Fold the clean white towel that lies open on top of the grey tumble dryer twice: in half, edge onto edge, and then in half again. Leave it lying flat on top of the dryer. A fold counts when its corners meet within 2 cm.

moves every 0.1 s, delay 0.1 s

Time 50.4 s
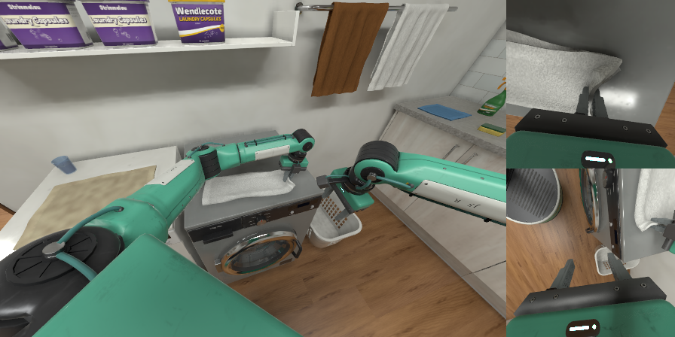C542 R562614331494598517472482594065e639557265 L538645390485599498598515515008e459593359 E528542

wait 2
L499500499
L499496499
L499489499
L498482499
L496475498500500498500
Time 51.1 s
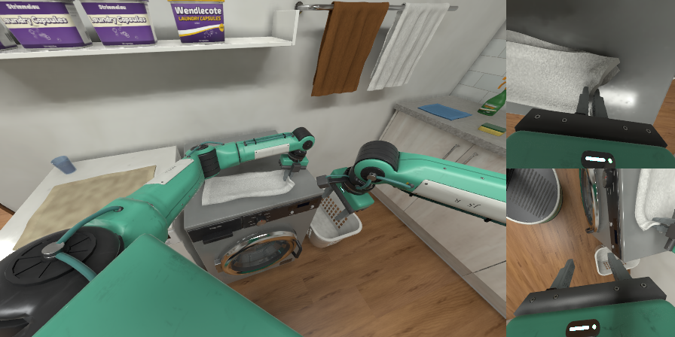C542 R562615330494598517472482594065e639557265 L538642389485599498598515515008e458592359 E528542

L494473497500500496500
L493473497501500495500
L492477498501500496500
L495486498
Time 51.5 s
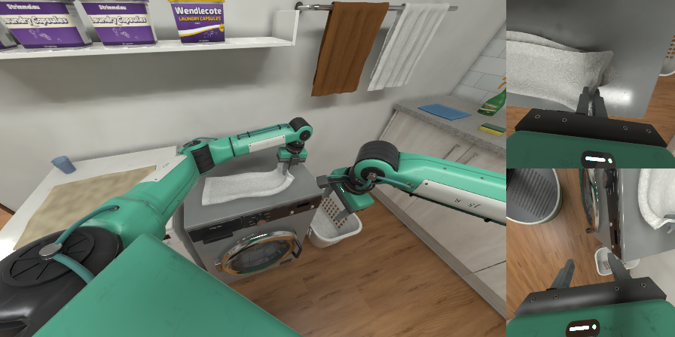C542 R562614330494598517472482594065e639556265 L536632389491600499598509515008e454589360 E528542

L498494499
hold
L500499499
hold
